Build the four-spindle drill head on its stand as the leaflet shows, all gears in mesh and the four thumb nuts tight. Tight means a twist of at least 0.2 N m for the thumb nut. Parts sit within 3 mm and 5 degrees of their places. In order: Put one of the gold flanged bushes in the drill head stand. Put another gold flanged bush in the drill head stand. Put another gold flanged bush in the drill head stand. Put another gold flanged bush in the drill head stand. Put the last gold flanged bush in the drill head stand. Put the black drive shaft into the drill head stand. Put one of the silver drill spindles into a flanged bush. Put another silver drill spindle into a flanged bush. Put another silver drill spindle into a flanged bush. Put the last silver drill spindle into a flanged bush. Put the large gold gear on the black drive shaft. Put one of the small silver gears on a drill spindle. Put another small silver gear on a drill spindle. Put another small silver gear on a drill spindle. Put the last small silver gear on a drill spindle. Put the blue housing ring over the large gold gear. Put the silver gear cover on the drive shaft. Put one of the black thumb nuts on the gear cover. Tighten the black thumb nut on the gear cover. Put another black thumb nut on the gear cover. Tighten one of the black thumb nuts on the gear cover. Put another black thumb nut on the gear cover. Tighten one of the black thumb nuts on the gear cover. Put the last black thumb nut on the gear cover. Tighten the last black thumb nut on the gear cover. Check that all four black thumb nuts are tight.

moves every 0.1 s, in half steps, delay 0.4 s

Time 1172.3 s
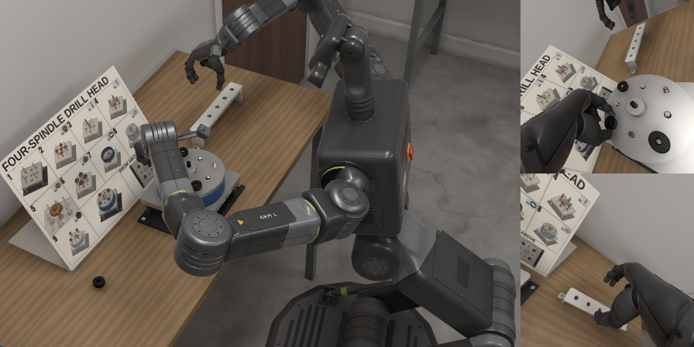C543 R462804655500600499411500546059t515510624i524584625m506584625r490540566l478539560e530767708 L440817584500600500533500406005t504468624i527440626m507456575r490459567l479460560e472771487

Lt509508500i492492500
Lt516508500i485492500
Lt516506500i485494500
Lt510500499i491501499
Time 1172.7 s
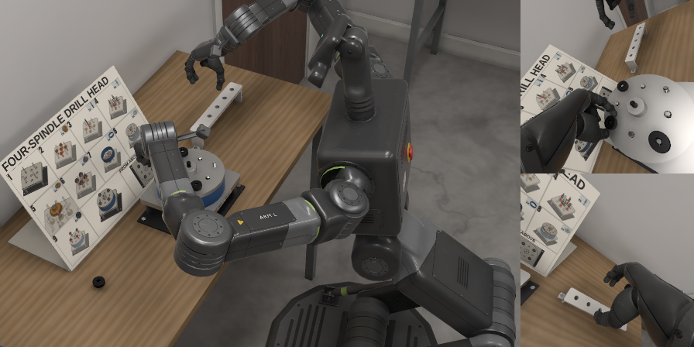C543 R462804655500600499411500546059t515510624i524584625m506584625r490540566l478539560e530767708 L439817584500600500533500406005t497467624i532440626m507456575r490459567l479460560e472771487

Lt505493499i498508499
Lt501488498i501513498
Lt499489498i502512498
Lt498490498
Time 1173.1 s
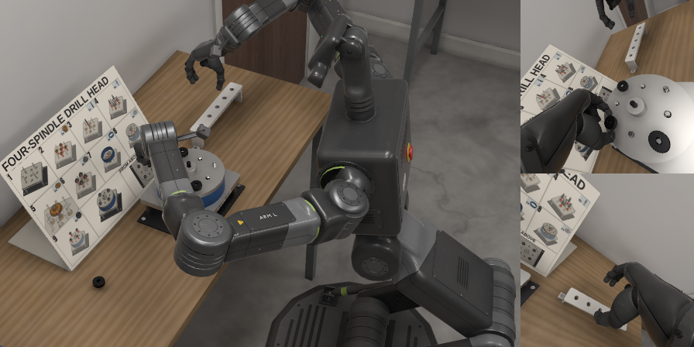C543 R462804655500600499411500546059t515510624i524584625m506584625r490540566l478539560e530767708 L440817584500600500533500406018t512476624i518431626m507456575r490459567l479460560e472771487

Lt497490498i503510497
Lt496489498i504510497
Lt496488498i505511497
Lt496487498i505512497
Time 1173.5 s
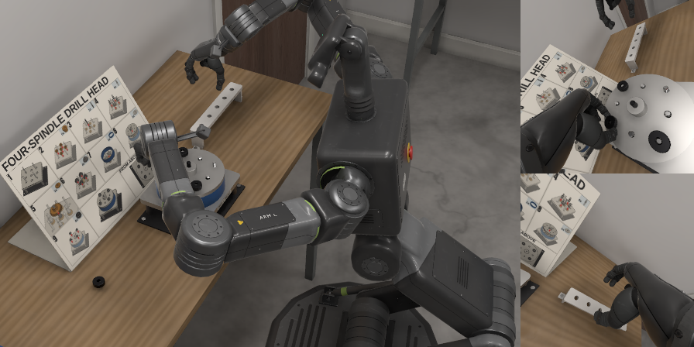C543 R462804655500600499411500546059t515510624i524584625m506584625r490540566l478539560e530767708 L439817584500600500533500406012t516473624i515436626m507456575r490459567l479460560e472771487

Lt496486498i504512497
Lt497486498i502513497
Lt499486498i501513497
Lt496497500i503503500
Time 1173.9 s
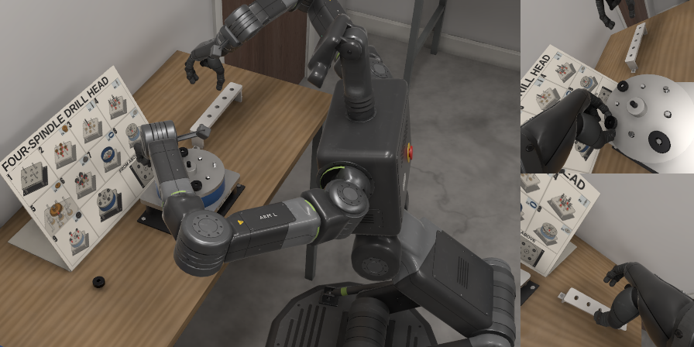C543 R462804655500600499411500546059t515510624i524584625m506584625r490540566l478539560e530767708 L440817584500600500533500406011t511472624i519436626m507456575r490459567l479460560e472771487

Lt495500500i504500500
Lt495502500i504498500
Lt498504500i501496500
Lt506508500i495493500
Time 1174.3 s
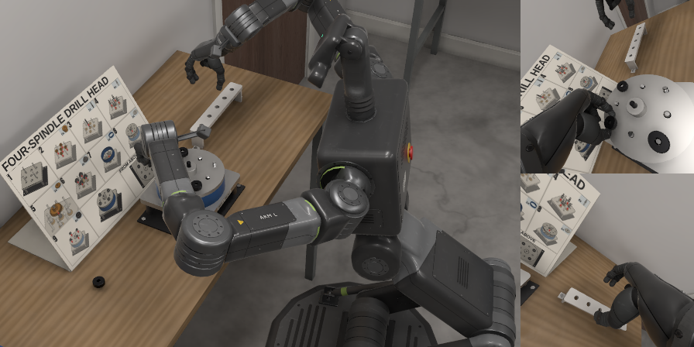C543 R462804655499600499411500546059t515510624i524584625m506584625r490540566l478539560e530767708 L440817584500600500533500406004t503467624i527440626m507456575r490459567l479460560e472771487

Lt513509500i487492500
Lt517507500i484494500
Lt513502499i489499499
Lt507496499i496505499
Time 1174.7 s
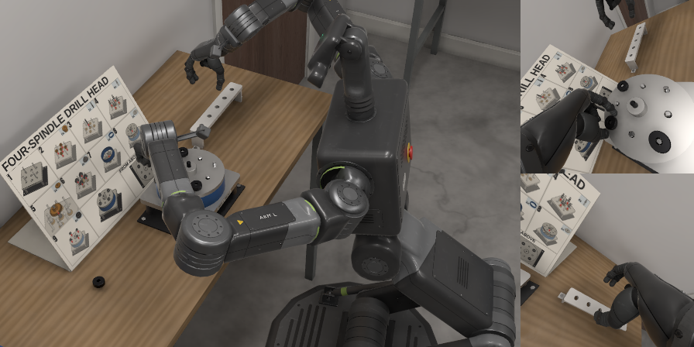C543 R462804655500600499411500546059t515510624i524584625m506584625r490540566l478539560e530767708 L439817584500600500533500406006t497468624i532439626m507456575r490459567l479460560e472771487

Lt502490498i500511498
Lt500488498i501512498
Lt498489498
Lt497490498i502510498
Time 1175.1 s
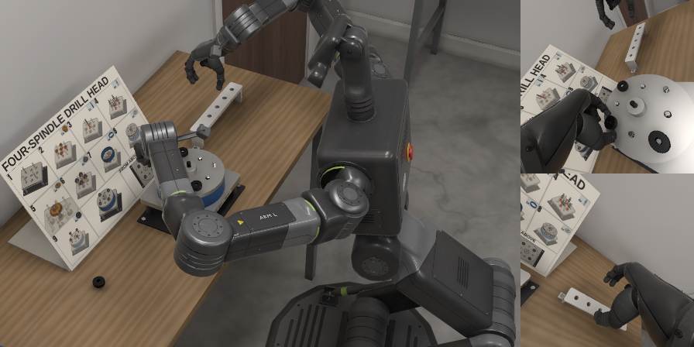C543 R462804655500600499411500546059t515510624i524584625m506584625r490540566l478539560e530767708 L440817584500600500533500406018t514476624i516431626m507456575r490459567l479460560e472771487

Lt496489498i503510498
Lt496489498i505511497
Lt495488498i506512497
Lt496486498i506512497
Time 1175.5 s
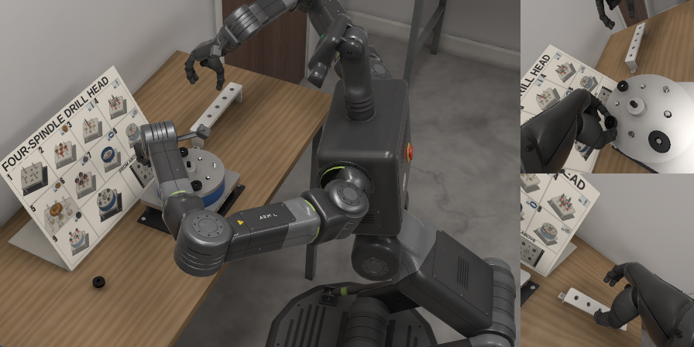C543 R462804655500600499411500546059t515510624i524584625m506584625r490540566l478539560e530767708 L440817584500600500533500406012t515472624i515435626m507456575r490459567l479460560e472771487

Lt497486498i504513497
Lt498486498i501513497
Lt500487498i499512497
Lt496499500i503501500
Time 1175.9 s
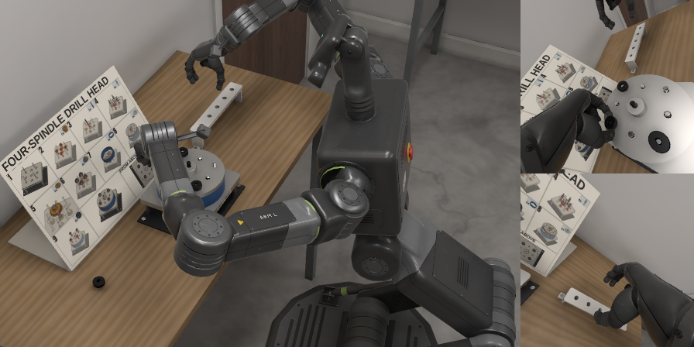C543 R462804655500600499411500546059t515510624i524584625m506584625r490540566l478539560e530767708 L440817584500600500533500406010t509471624i522437626m507456575r490459567l479460560e472771487

Lt495502500i505498500
Lt496503500i504497500
Lt502506500i498494500
Lt510508500i490492500
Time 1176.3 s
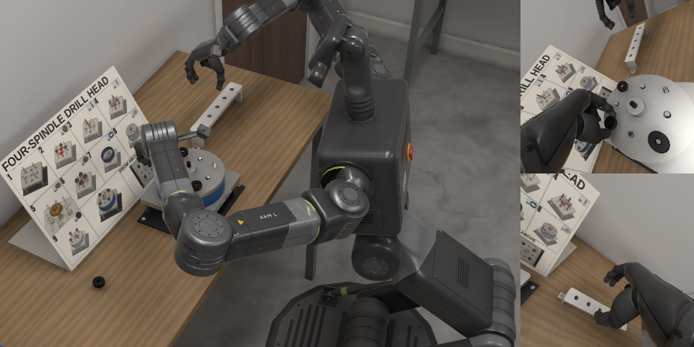C543 R462804655499600499411500546059t515510624i524584625m506584625r490540566l478539560e530767708 L440817584500600500533500406003t502466624i528441626m507456575r490459567l479460560e472771487

L503498500t516508500i484493500
Lt515505500i487497500
Lt509499499i493502499
Lt503492498i498509498
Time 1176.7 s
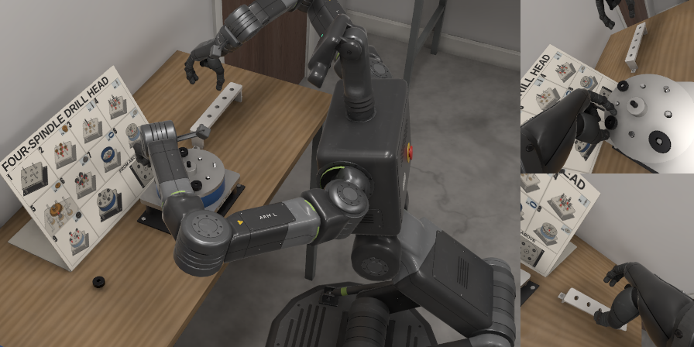C543 R462804655500600499411500546059t515510624i524584625m506584625r490540566l478539560e530767708 L439817584500600500533500406010t500470624i530436626m507456575r490459567l479460560e472771487

L502498499t501488498i501513498
Lt498489498i501511498
hold
Lt497489498i503510497
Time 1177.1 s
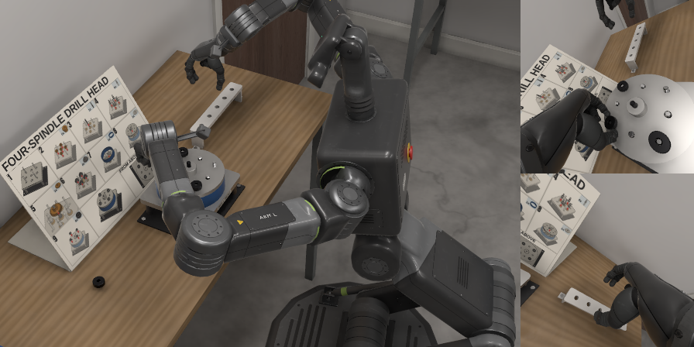C543 R462804655500600499411500546059t515510624i524584625m506584625r490540566l478539560e530767708 L439817584500600500533500406016t516475624i515433626m507456575r490459567l479460560e472771487

Lt496489498i504510497
Lt495488498i505511497
Lt495487498i505512497
Lt496486498i505513497
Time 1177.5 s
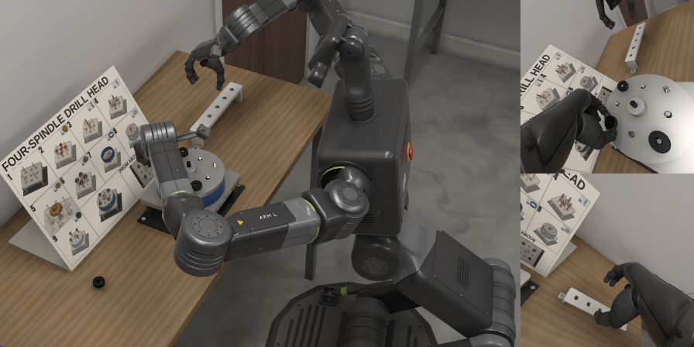C543 R462804655500600499411500546059t515510624i524584625m506584625r490540566l478539560e530767708 L439817584500600500533500406012t515473624i515436626m507456575r490459567l479460560e472771487

Lt498486498i503513497
Lt500486498i501513497
Lt496498500i503502500
Lt495501500i504499500
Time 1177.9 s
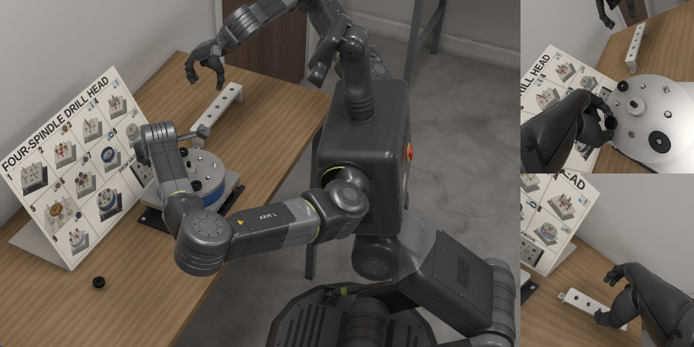C543 R462804655500600499411500546059t515510624i524584625m506584625r490540566l478539560e530767708 L439817584500600500533500406009t507470624i523437626m507456575r490459567l479460560e472771487

Lt495503500i504498500
Lt499505500i500496500
Lt507508500i493493500
Lt515508500i486492500
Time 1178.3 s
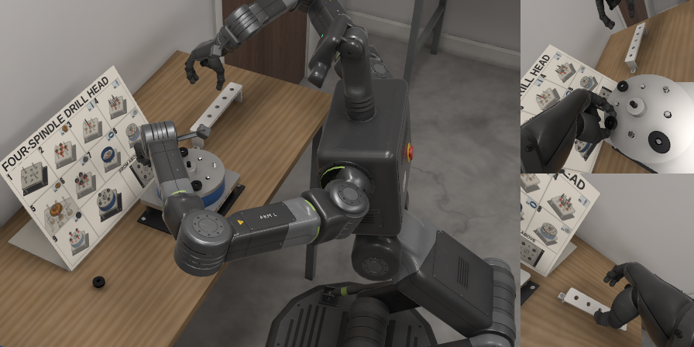C543 R462804655500600499411500546059t515510624i524584625m506584625r490540566l478539560e530767708 L440817584500600500533500406003t501466624i529440626m507456575r490459567l479460560e472771487

Lt517506500i485494500
Lt511501499i490499499
Lt505494499i496506499
Lt502489498i501512498
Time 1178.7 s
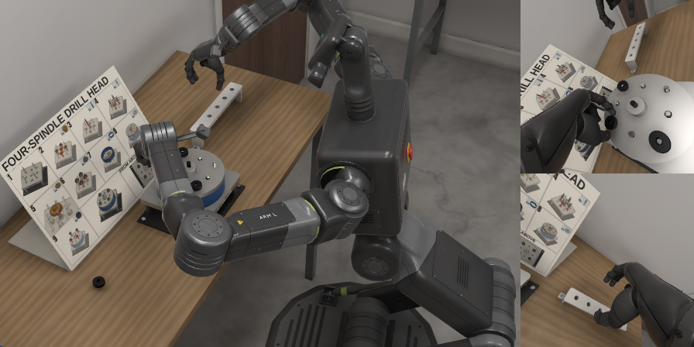C543 R462804655500600499411500546059t515510624i524584625m506584625r490540566l478539560e530767708 L439817584500600500533500406013t502472624i527435626m507456575r490459567l479460560e472771487

Lt501488498i502512498
Lt498490498i502510498
Lt497490498i502510498
Lt496489498i503510498
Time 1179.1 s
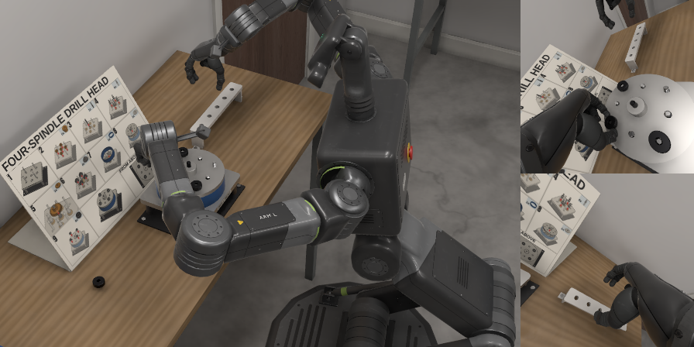C543 R462804655500600499411500546059t515510624i524584625m506584625r490540566l478539560e530767708 L439817584500600500533500406014t516474624i515434625m507456575r490459567l479460560e472771487

Lt496488498i505511497
Lt495487498i505512497
Lt496486498i505513497
Lt497486498i503513497
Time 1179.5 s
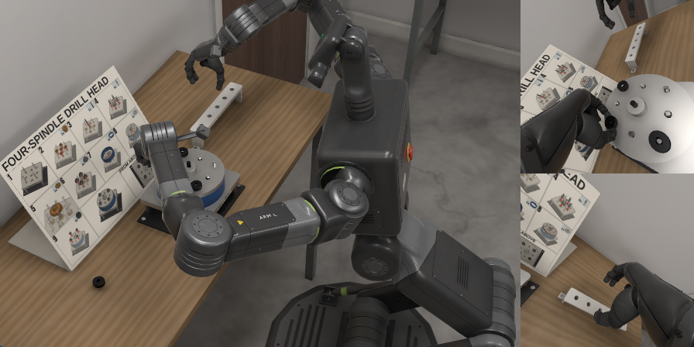C543 R462804655500600499411500546059t515510624i524584625m506584625r490540566l478539560e530767708 L439817584500600500533500406012t514472624i516436626m507456575r490459567l479460560e472771487

Lt499486498i501513497
hold
Lt496500500i504501500
Lt495503500i505498499
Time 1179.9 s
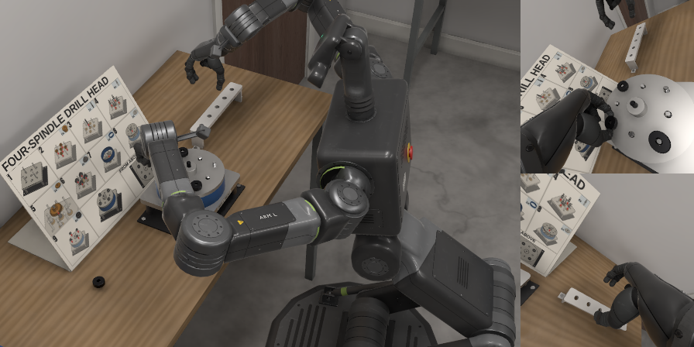C543 R462804655500600499411500546059t515510624i524584625m506584625r490540566l478539560e530767708 L439817584500600500533500406007t505469624i525438626m507456575r490459567l479460560e472771487

Lt497505500i503497499
Lt504508500i497494500
Lt512509500i489492500
Lt516508500i484493500
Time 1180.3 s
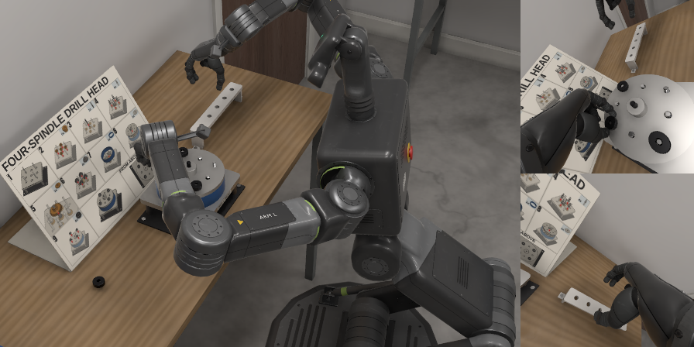C543 R462804655500600499411500546059t515510624i524584625m506584625r490540566l478539560e530767708 L439817584500600500533500406003t500465624i530440626m507456575r490459567l479460560e472771487

Lt514503500i488497500
Lt508497500i494504500
Lt503490499i499510499
Lt501487498i501513498
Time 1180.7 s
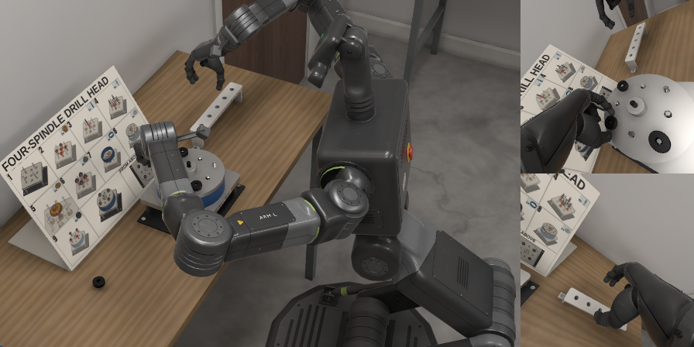C543 R462804655500600499411500546059t515510624i524584625m506584625r490540566l478539560e530767708 L439817584500600500533500406015t506474624i524433626m507456575r490459567l479460560e472771487

Lt498489498
Lt497490497i502510497
Lt496490497i503510497
Lt496489497i505511497
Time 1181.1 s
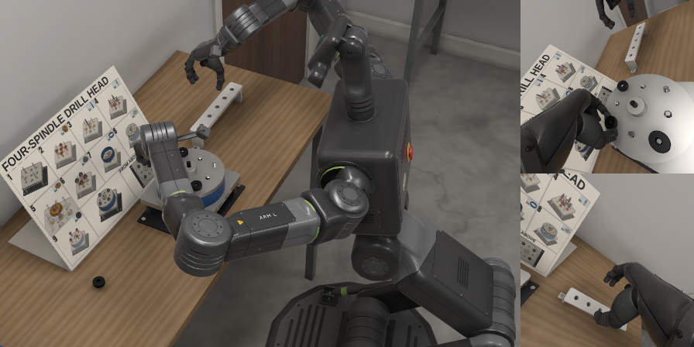C543 R462804655500600499411500546059t515510624i524584625m506584625r490540566l478539560e530767708 L439817584500600500533500406013t516473624i515435626m507456575r490459567l479460560e472771487

Lt495488498i505511497
Lt495487498i505512497
Lt496486498i504513497
Lt497486498i502513497
Lt499486498i500513497
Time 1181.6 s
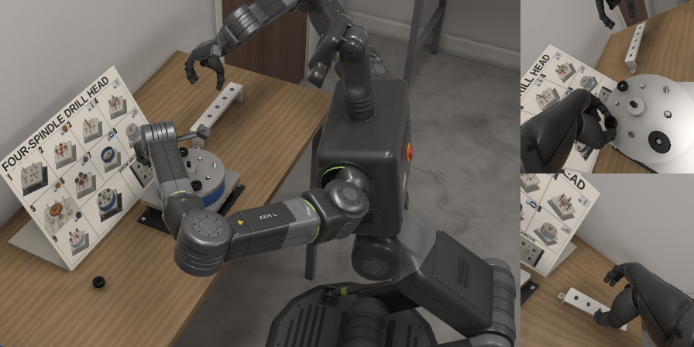C543 R462804655500600499411500546059t515510624i524584625m506584625r490540566l478539560e530767708 L440817584500600500533500406012t513472624i518436626m507456575r490459567l479460560e472771487

Lt496498500i503502500
Lt495502500i505499500
Lt496503500
Lt501506500i499495500
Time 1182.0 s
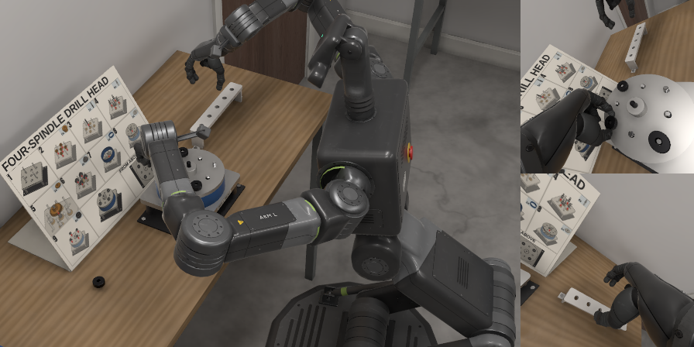C543 R462804655500600499411500546059t515510624i524584625m506584625r490540566l478539560e530767708 L440817584500600500533500406006t504468624i527439626m507456575r490459567l479460560e472771487

Lt508508500i491492500
Lt515509500i485492500
Lt516506500i486495500
Lt510500499i491501499
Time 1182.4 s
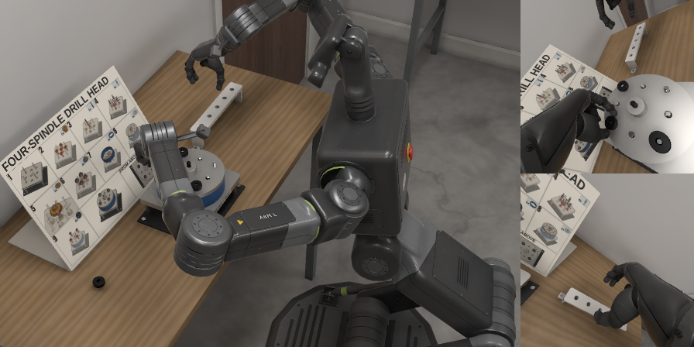C543 R462804655500600499411500546059t515510624i524584625m506584625r490540566l478539560e530767708 L439817584500600500533500406005t498467624i532439626m507456575r490459567l479460560e472771487

Lt504493499i497508499
Lt501488498i500513498
Lt499489498i502512498
Lt498490498
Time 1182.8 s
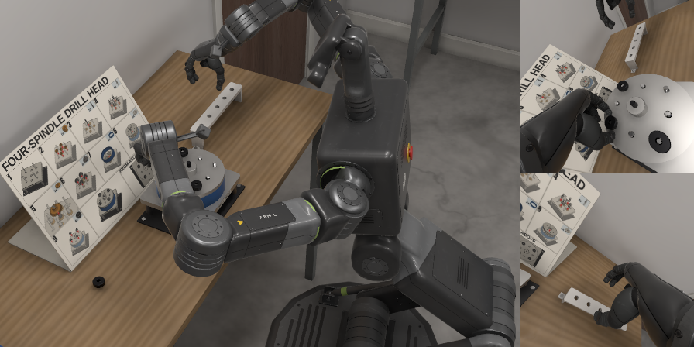C543 R462804655500600499411500546059t515510624i524584625m506584625r490540566l478539560e530767708 L439817584500600500533500406018t512476624i518431626m507456575r490459567l479460560e472771487

Lt498490498
Lt497490498i502510497
Li503510497
Lt497489498i504510497
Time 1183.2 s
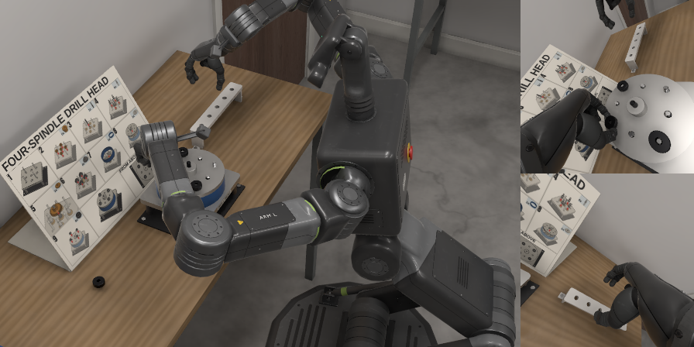C543 R462804655500600499411500546059t515510624i524584625m506584625r490540566l478539560e530767708 L439817584500600500533500406012t516472624i515436626m507456575r490459567l479460560e472771487

Lt497489498
Lt497488498i503511497
Li502511497
Lt497499500i502500500
